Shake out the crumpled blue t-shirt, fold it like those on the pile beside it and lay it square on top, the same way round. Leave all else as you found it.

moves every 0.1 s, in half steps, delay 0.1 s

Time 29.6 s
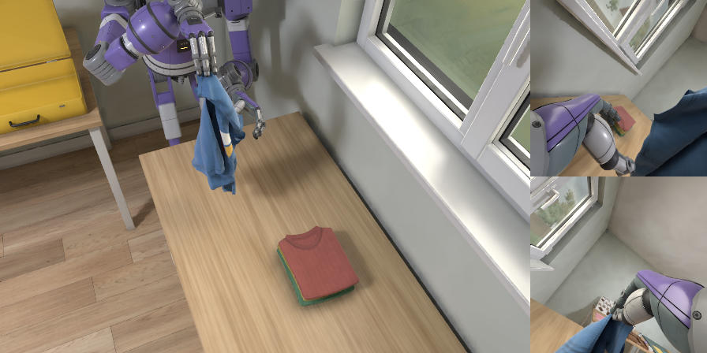C551 R472665469521570432521428433000t514545624i522550626m503552627r487547621e395691508 L490746501475531408403499526070t515495624i521411626m504410625r488410622e491774613

hold
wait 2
L497502492t500495500i500504500m500505500r500505500e505498493
L492506485e510496486
L491506477t500499500i500500499m500501500r500504500e517494479
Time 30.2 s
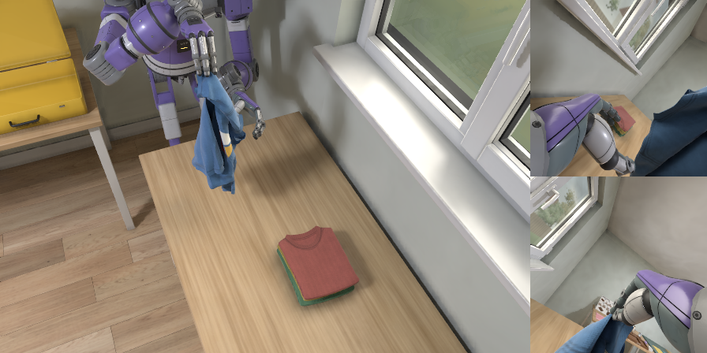C551 R472665470521570431521428433000t514545624i522550626m503552627r487547621e395691508 L490746501475531408403499526068t515495624i521412626m504411625r488411622e492774613

L488506473t500492500i500504500m500502500e524492472
L488508469t500499500i500502500e526488468
L485510466t500495500i500504501m500503500e524486466
L485508464t500503500i500499500m500501500e519486465
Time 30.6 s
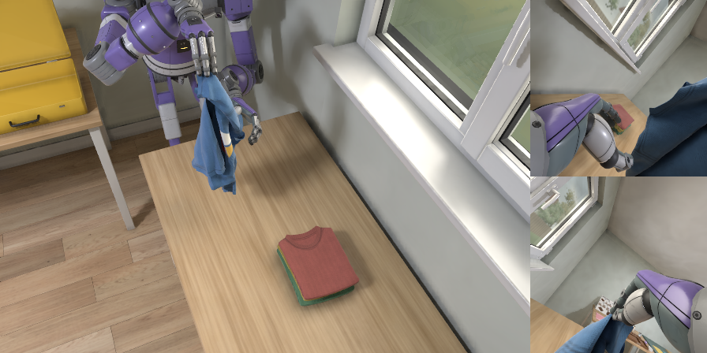C551 R472665469521570432521428433000t514545624i522550626m503552627r487547621e395691508 L488748495475531408403499526058t515488625i521416625m504415625r488415622e496772607

L485510464i500499500e519484463
L485510464m500499500e519482461
L485510464e517482463
L485510468e513482466
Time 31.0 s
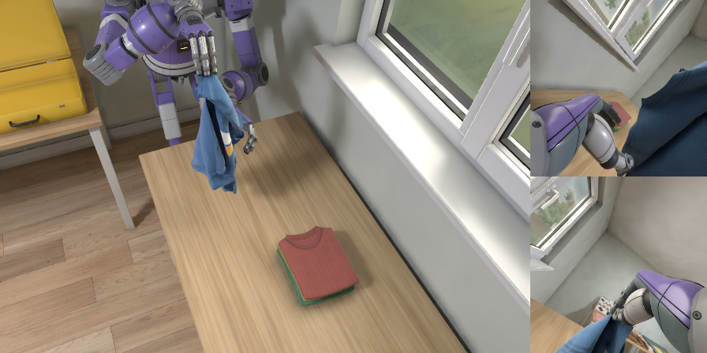C551 R472665469521570431521428433000t514545624i522550626m503552627r487547621e395691508 L484750487475531408403499526060t515490625i521416625m504416625r488415622e500768599

L488508471e504486471
L491506475e495492478
L491504481
L495500491
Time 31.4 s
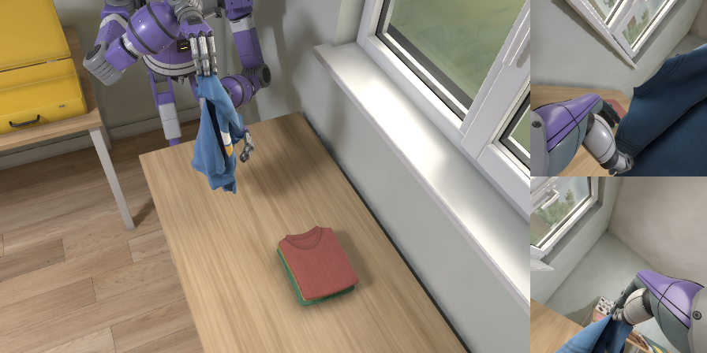C551 R472665469521570431521428433000t514545624i522550626m503552627r487547621e395691508 L482752480475531408403499526060t515491625i521416625m504416625r488415622e501766593

hold
L500500500
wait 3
Lt500499500i500501500m500502500r500502500
Lt500495500i500505500m500505500r500505500
Lm500505500r500505500
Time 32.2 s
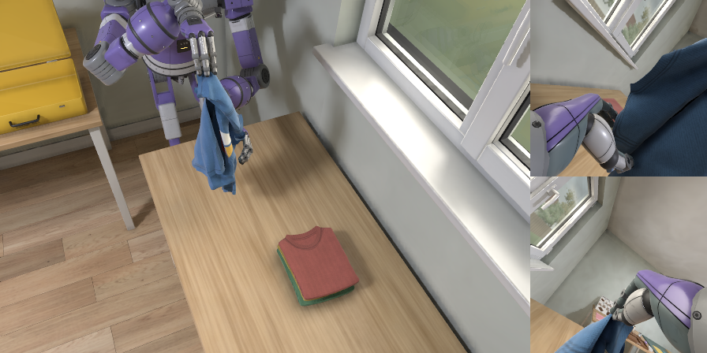C551 R472665469521570432521428433000t514545624i522550626m503552627r487547621e395691508 L481752479475531408403499526060t515491625i521416625m504416625r488415622e500765591

Lt500496500i500505500m500505500r500505500
Lt500496500i500505500m500505500r500505500
Lt500496500i500505500m500505500r500505500
Lt500496500i500505500m500505500r500505500
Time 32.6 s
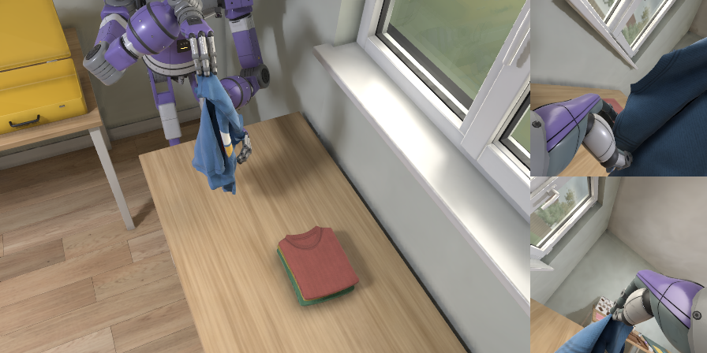C551 R472665469521570432521428433000t514545624i522550626m503552627r487547621e395691508 L481752479475531408403499526048t515485625i521422626m504422625r488422622e500765591

Lt500496500i500505500m500505500r500505500
Lt500496500i500506500m500505500r500505500
Lt500495500i500506500m500505500r500505500
Lt500495500i500506500m500505500r500505500
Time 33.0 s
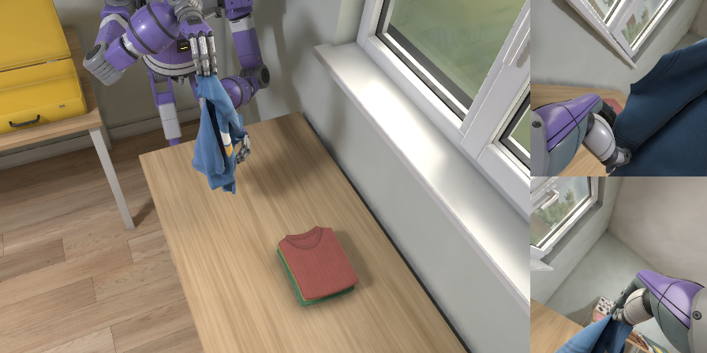C551 R472665469521570432521428433000t514545624i522550626m503552627r487547621e395691508 L481752479475531408403499526037t515480625i521429626m504429625r488428622e500765591

Lt499495500i500506500m500505500r500505500
Lt499495500i500506500m500505500r500505500
Lt500495500i500506500m500505500r500505500
Lt500494500i500506500m500505500r500505500
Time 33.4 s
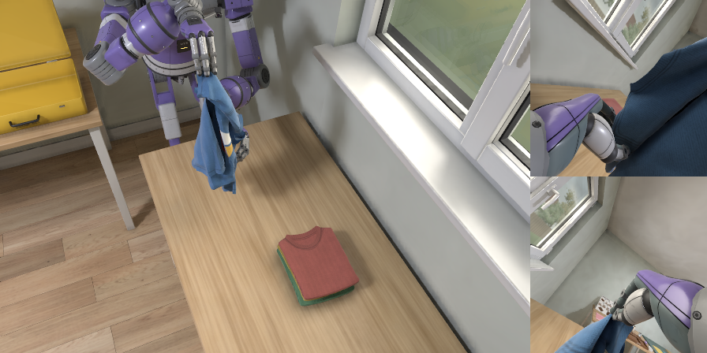C551 R472665469521570432521428433000t514545624i522550626m503552627r487547621e395691508 L481752479475531408403499526024t515475625i521437626m504435625r488435622e500765591

Lt500494500i500506500m500505500r500505500
Lt500494500i500506500m500505500r500505500
L500500502t500494500i500506500m500505500r500505500
Lt500494500i500507500m500505500r500505500
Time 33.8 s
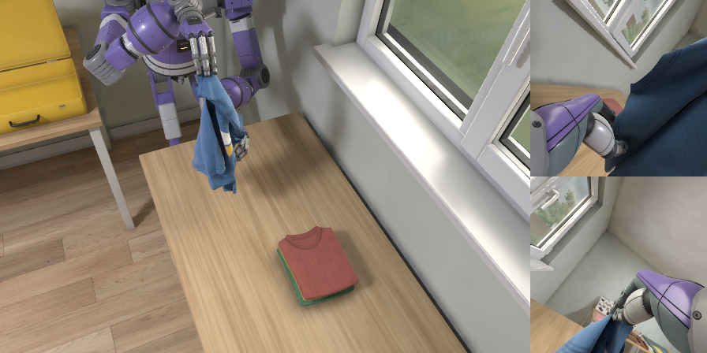C551 R472665469521570432521428433000t514545624i522550626m503552627r487547621e395691508 L481752479475531408403499526010t515468625i521444626m504442626r488441622e500765591

L502498502t500494500i500507499m500506500r500505500
L502498502t500494499i500506498m500506499r500505500
Lt500493499m500506499r500505500
Lt500493498i499504499m500503499r500506500
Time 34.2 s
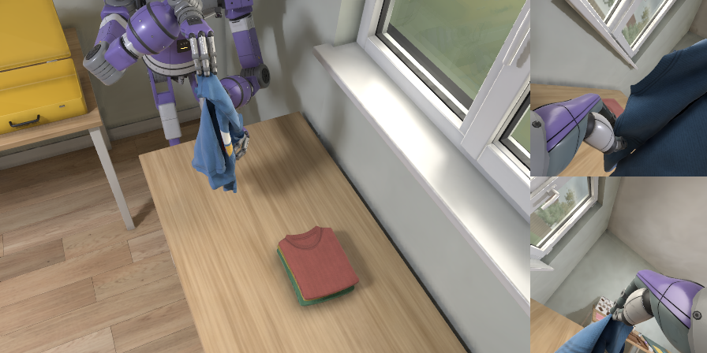C551 R472665469521570432521428433000t514545624i522550626m503552627r487547621e395691508 L481752479475531408403499526000t515464625i521449626m504447626r488447622e500765592

L500500502t502479492i498512495m500505497
Lt504466484i497521491m501509495
Lt505459478i498525487m501511493
Lm501511494
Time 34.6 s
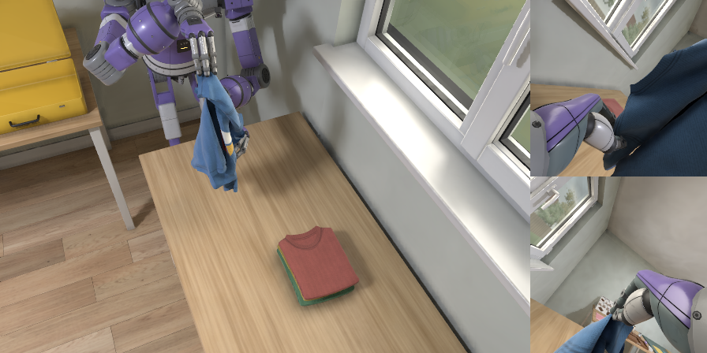C551 R472665469521570432521428433000t514545624i522550626m503552627r487547621e395691508 L481752480475531408403499526000t515462625i521449626m504449625r488453622e500765592

Li497524488
hold
hold
hold
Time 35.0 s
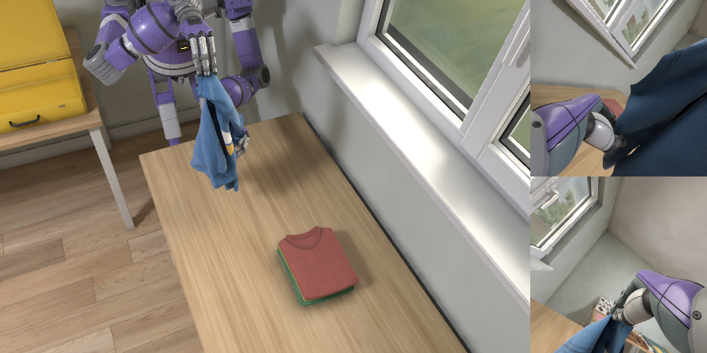C551 R472665469521570432521428433000t514545624i522550626m503552627r487547621e395691508 L481752480475531408403499526000t516462625i521448626m507450625r488453622e500765592

hold
hold
hold
hold
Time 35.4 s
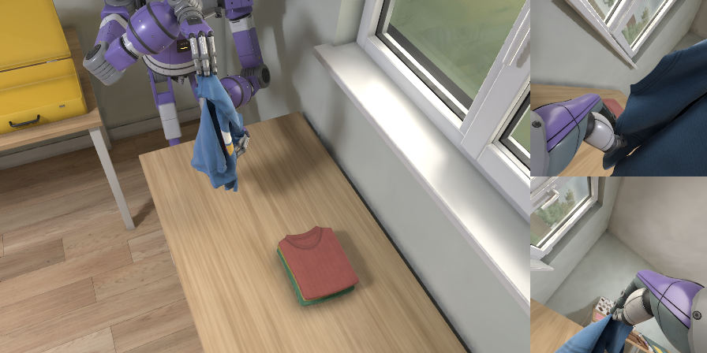C551 R472665469521570432521428433000t514545624i522550626m503552627r487547621e395691508 L481752480475531408403499526000t516462625i521448626m507450625r488453622e500765592

hold
hold
R485506496500498500500
R471512492502498500500
R458520490504496499500e453514498
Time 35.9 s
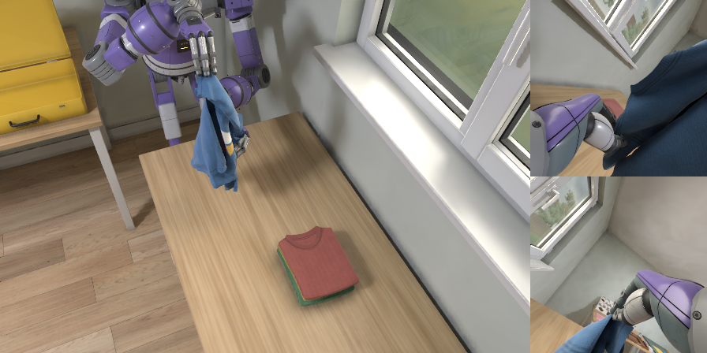C551 R471666469521570432521428433000t514545624i522550626m503552627r487547621e394692508 L481752480475531408403499526000t516462625i521448626m507450625r488453622e500765592

R452526490504496501500
R444530490504496501500
R442534490504496501500
R442540490506494503500
